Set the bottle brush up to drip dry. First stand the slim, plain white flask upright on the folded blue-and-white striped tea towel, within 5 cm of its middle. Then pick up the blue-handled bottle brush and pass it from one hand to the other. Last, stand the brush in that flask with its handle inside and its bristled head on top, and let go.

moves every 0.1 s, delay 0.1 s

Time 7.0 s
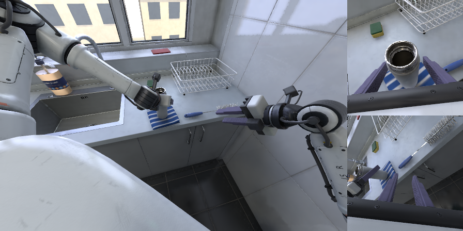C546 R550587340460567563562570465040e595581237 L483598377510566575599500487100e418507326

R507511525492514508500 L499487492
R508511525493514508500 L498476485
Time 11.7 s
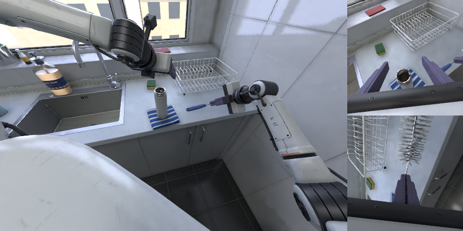C546 R549597373472572563529569434002e577570260 L487555372519564574597499476094e402492309

R477472495508491487500 L499476493499505499500
R476472494508491487500 L499473492499506499500
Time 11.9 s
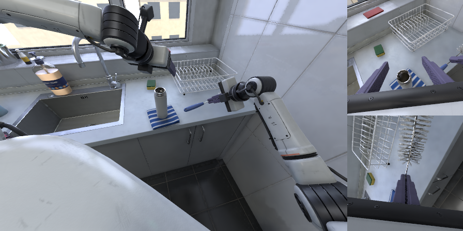C546 R544591372475571565541569440002e577569260 L487550370523565573596498472094e398493306

R477472494508490487500 L499471492498507499500
R477473495508490487500 L499470492498507499500
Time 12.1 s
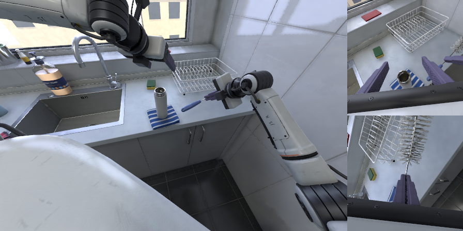C546 R539585371477570568552568448002e577568261 L487544368527565571594497467094e395495304

R477473495508491487500 L499470492499506500500
R477473495508491487500 L499471492499506500500
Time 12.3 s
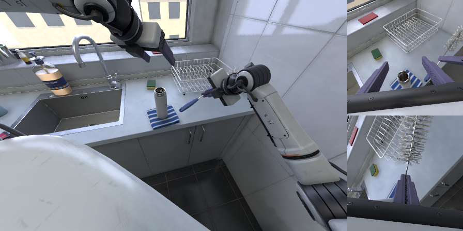C546 R534579370479568571562565456002e577566262 L487537366531566569592496462094e393495302

R477472495508490487500 L499471492498507499500
R476473495508490487500 L498470492498507499500
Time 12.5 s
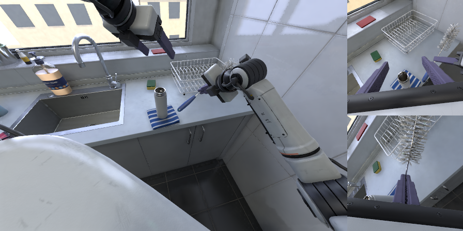C546 R529573369481565574571560465002e576563263 L486530365534566566590496458094e391496300

R477474496508490487500 L498470492498506499500
R478474496508491488500 L499470491498506499500
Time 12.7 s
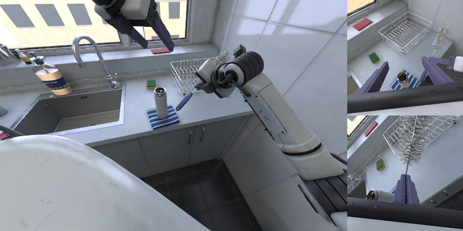C546 R524567368482562576580555474002e576560265 L486524363538567563588494453094e390496299

R478474495508491488500 L499471491499507499500
R477474495509490487500 L499470492499507499500
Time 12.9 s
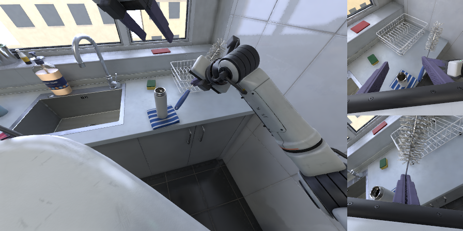C546 R519561367482559579586548483002e575557266 L486517361542568561586493449094e389495298

R478475495508490486500 L499471492498506499500
R478475495508491487500e499476507 L500470492498507499500
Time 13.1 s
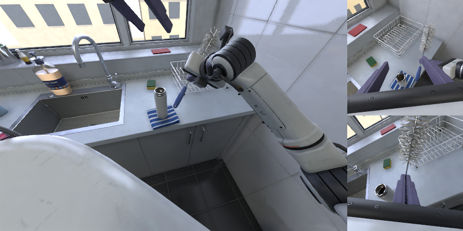C546 R514555366482556581592539493002e574554268 L485510359546568558583492444094e390494297

R478475496508491487500e501472506 L500471492499507499500
R478475496508490487500 L501473494499507499500
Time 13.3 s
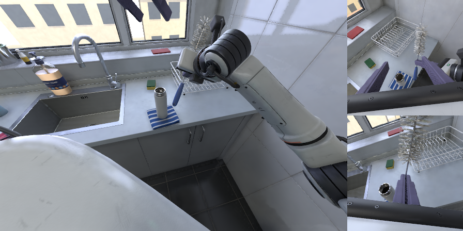C546 R509550365483552583595530501002e574547269 L485504357549568554579490440094e390493296

R478476495508490488500 L504478496498506499500
R480478496508492489500 L507489501499504499500
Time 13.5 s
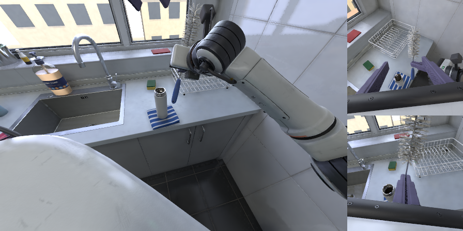C546 R504545364481549585598520510002e573543270 L486498356553568551576489436094e392491296

R483480497507493490500 L509500505500502499500
R487486497505494492500 L507505506500501500500e504501506
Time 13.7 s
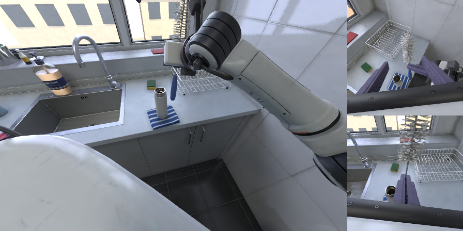C546 R500540363480546587598510517002e572540271 L487497356554568549574488434094e393490297

R492491498503496495500e500487501 L505504505
R496495499e502489500 L502502502
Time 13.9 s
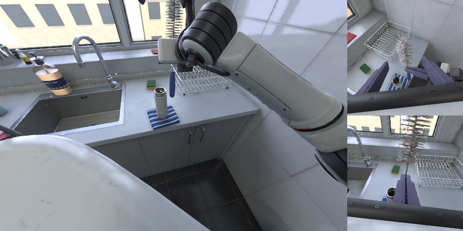C546 R497537362479544587598504521002e572537271 L489498358554569548574488434094e394490298

Re501496500 L500501500
R500500500500500500500
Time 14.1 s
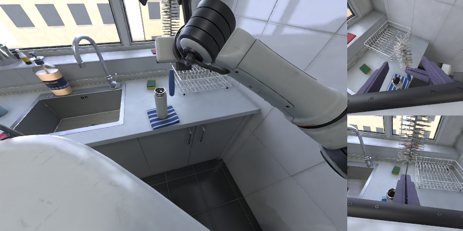C546 R497536362479544587598503522002e572536271 L489498358554569548574488434094e394490298

hold
L501501501
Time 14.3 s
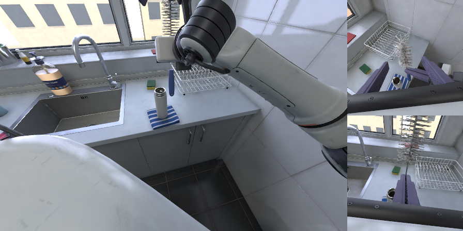C546 R497536362479544587598503522002e572536271 L489498358554569548574488434094e394490298

R500500500 L505505503
L509511507
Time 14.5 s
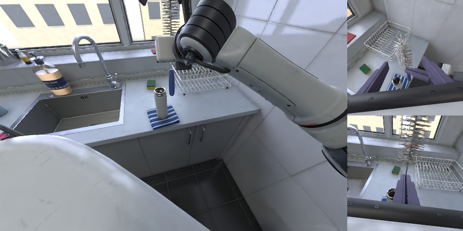C546 R497536362479544587598503522002e572536271 L489498358554568548574488434094e394490299

L514517512
L517521515
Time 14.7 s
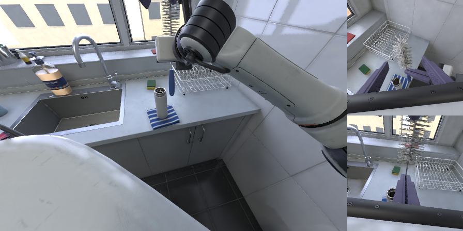C546 R497536362479544587598503522002e572536271 L492501360554569548574488434094e395490300

L517523515
L516521514
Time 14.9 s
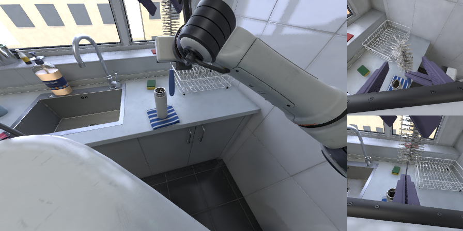C546 R497536362479544587598503522002e572536271 L496506364554569548574488434094e397489302

L513515511
L509510507500501500460
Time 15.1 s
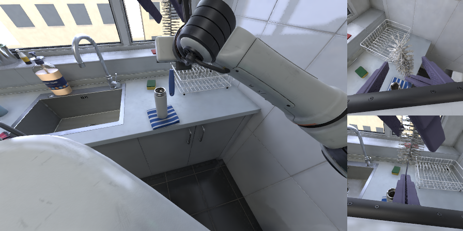C546 R497536362479544587598503522002e572536271 L499511367554569548574488434094e399489303

L504506504500500500460
L502503502500500500460
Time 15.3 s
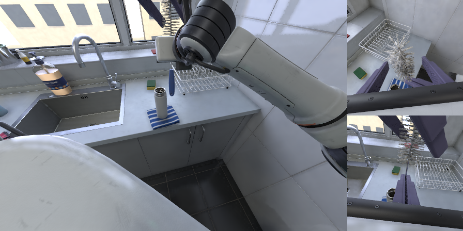C546 R497536362479544587598503522002e572536271 L501513368554569548574488433094e400489304

hold
L500500500500500500460
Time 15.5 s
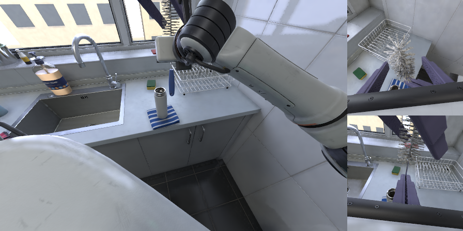C546 R497536362479544587598503522002e572536271 L501513368554569548574488433073e400489304

L500500500500500500460
R499500500500500499500 L500500500500500500460
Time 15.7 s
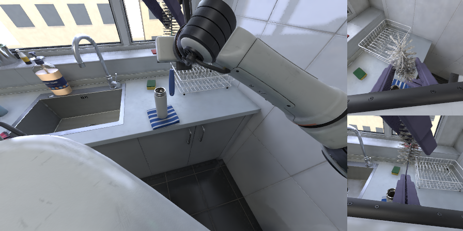C546 R497536362479544588598504521002e572536271 L501513368554569548574488433054e400489304

L500500500500500499460
L501500499500500499460
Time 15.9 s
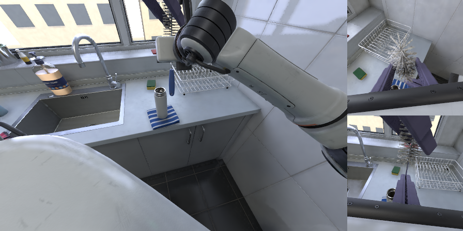C546 R497536362480544588598503521002e572536271 L501513368554569548574488433053e400489304

L501500499500500500500
R499500499500499500516
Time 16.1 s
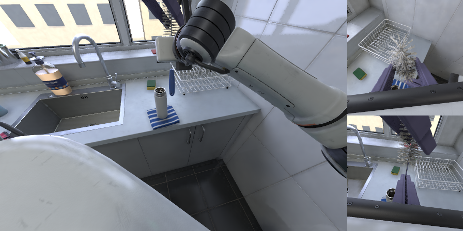C546 R497536362480543588598503521002e572536271 L501513368554569548574488433053e400489304

hold
hold
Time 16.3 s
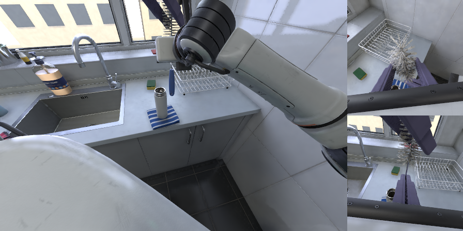C546 R497536362479543588598503521002e572537271 L501513368554569548574489434053e400489304

hold
hold
hold
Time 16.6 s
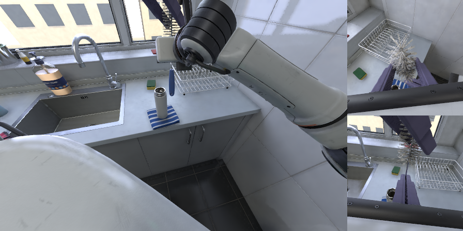C546 R497536362479543588598503521002e572537271 L501513368554569548574489434053e400489304

hold
hold
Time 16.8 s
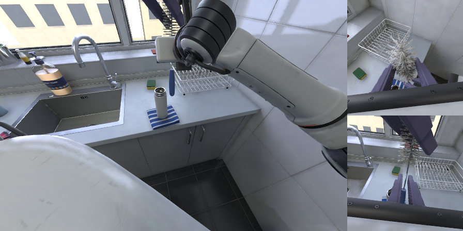C546 R497536362479543588598503522018e572536271 L501513368554569548574488433053e400489304

R501499499500500499540
R502497494500500500540
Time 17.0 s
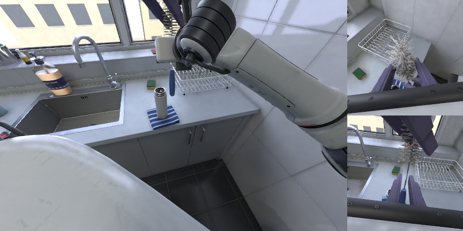C546 R497536362479544588598503522039e572536271 L501513368554569548574488433053e400489304

R504493487500500500537 L498498501
R506489478 L491495504503500500500
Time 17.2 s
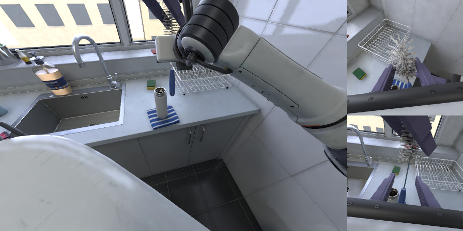C546 R498535359479544588598503522077e574536270 L501513368554569548574488433053e400489304

R507486473 L483493508506499500500
R506486471 L474493512509498500500
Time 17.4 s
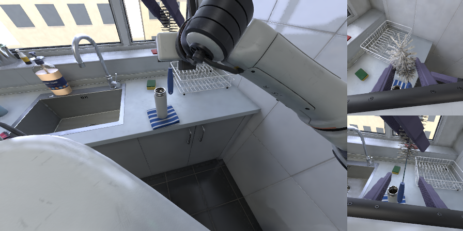C546 R499532353479543588598503522076e576535269 L497512370554566551574491433053e397491303

R506487473 L470494514510498501500e480521497
R505489480 L476499512508498501500
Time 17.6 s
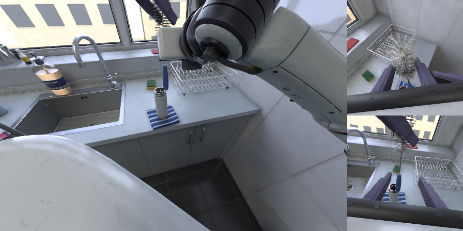C546 R500529347479543588597503522076e579534269 L491510373553562557575497434053e393496302

R503494488 L485504508505499500500
R502497494 L493504504
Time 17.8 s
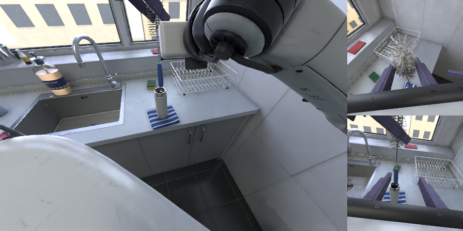C546 R501527344479543588597503522076e580533268 L487511375553560560576500434053e390499302

hold
R500500500
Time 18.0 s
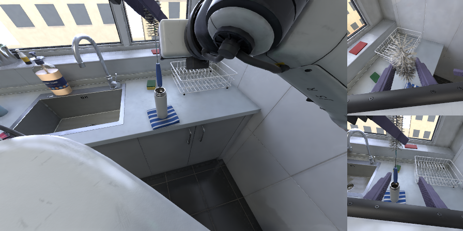C546 R501527344479543588598503522076e580533268 L486512375553560561575500434053e390500302

hold
L500502500
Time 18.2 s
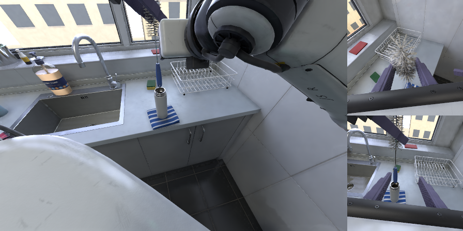C546 R501527344479544588598503522076e580533268 L486512375553560561576500434053e390500302

L499508500
L499515499
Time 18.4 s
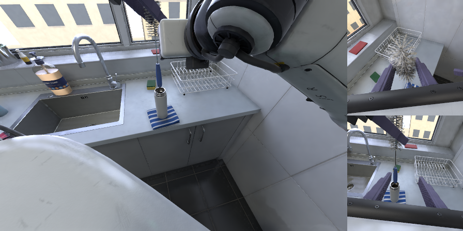C546 R501527344479544588598503522076e580532268 L486513375553560561576500434053e389501302

L499520499
L499524499
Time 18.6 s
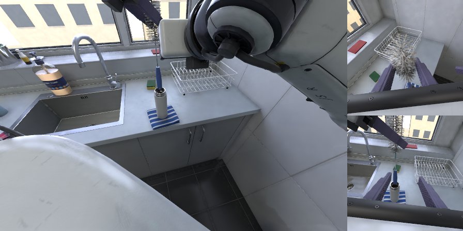C546 R501527344479544588598503522076e580532268 L486517375553560561576500435053e388504302

L500531499
L500537500
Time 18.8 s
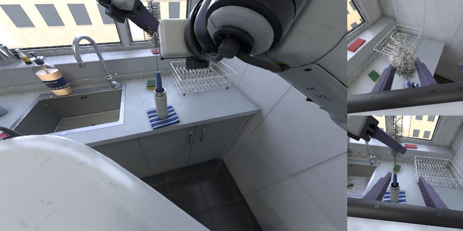C546 R501527344479544588598503522076e580532268 L486524375553560561576500435053e386507303

L501543502499500501500
L503546504498500502500
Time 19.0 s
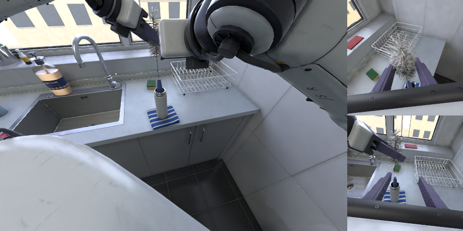C546 R501527344479544588598503522076e580532268 L486533375552560560576500434053e385511303

L504544505497500503500
L504540505497500503500
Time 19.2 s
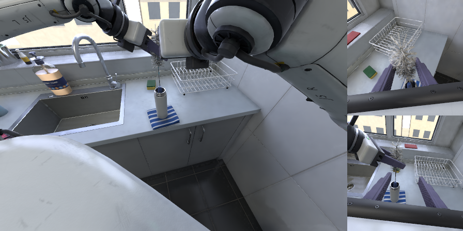C546 R501527344479544588598503522076e580532268 L487543377551562559576500435053e386512305

L504531504498500502500e504502506
L503522503498500501500
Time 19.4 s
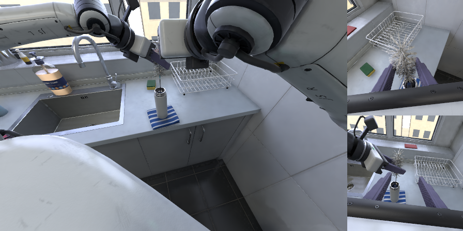C546 R501527344479544588598503522076e580532268 L488551378550564558576500435053e387513306

L501516501
L501511501
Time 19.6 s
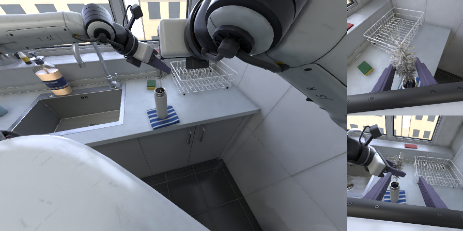C546 R501527344479544588598503522076e580532268 L489555378550565557576500434053e387513307

L500507501
L500504500500500500540
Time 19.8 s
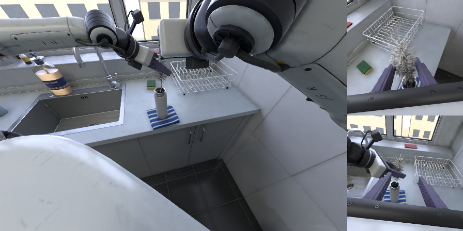C546 R501527344479544588598503522076e580532268 L489556378550565557576500435053e387513307

L500501500500500500540
L500500500500500500540
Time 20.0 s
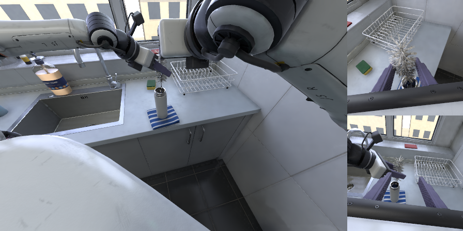C546 R501527344479544588598503522076e580532268 L489557378550565557576500435053e387513307

L500500500500500500540
L500500500500500500531
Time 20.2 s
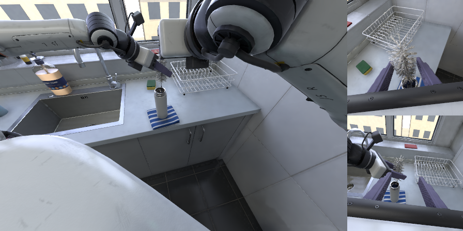C546 R501527344479544588598503522076e580532268 L489557378550565557576500435085e387513307

hold
L499499499
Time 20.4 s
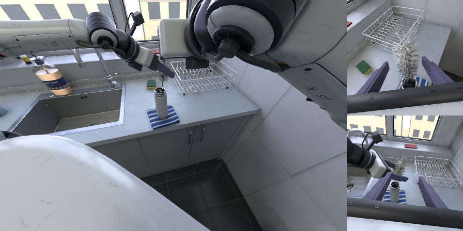C546 R501527344479544588598503522076e580532268 L489557378550565557576500435093e387513307

L495494494
L491487488501500499500
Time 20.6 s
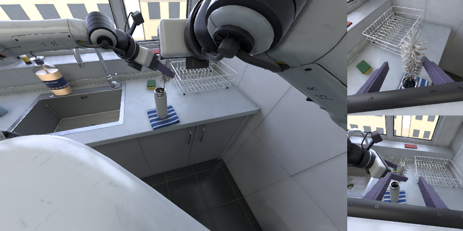C546 R501527344479544588598503522076e580532268 L488556377550565557576500435094e386515306

L485478482502500499500
L480473478502500499500
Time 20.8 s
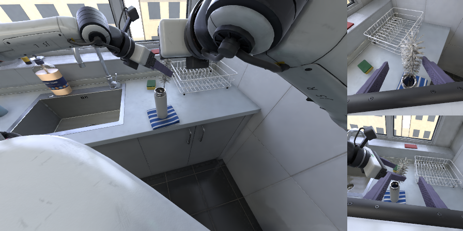C546 R501527344479544588598503522076e580532268 L485551373550563559576500435094e383521304

L479472476502500498500
L481474478502500498500
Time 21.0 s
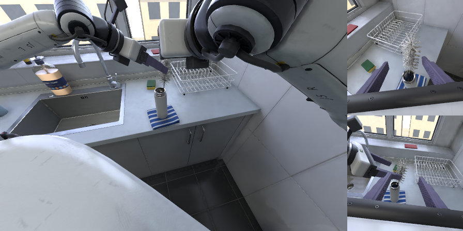C546 R501527344479544588598503522076e580532268 L480544368552561560576500434094e380531302

L485480483501500499500
L490487489501500500500
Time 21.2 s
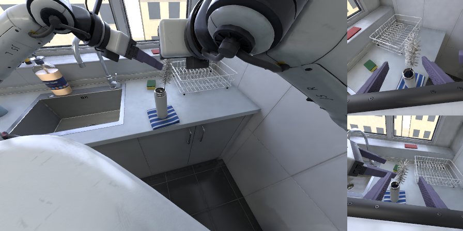C546 R501527344479544588598503522076e580532268 L477540364552560560575500434094e380537301

L495494494
hold
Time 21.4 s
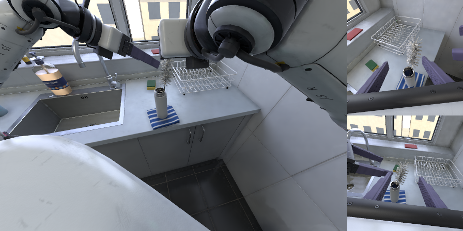C546 R501527344479544588598503522076e580532268 L475538363552560561575501434094e380539301

hold
hold
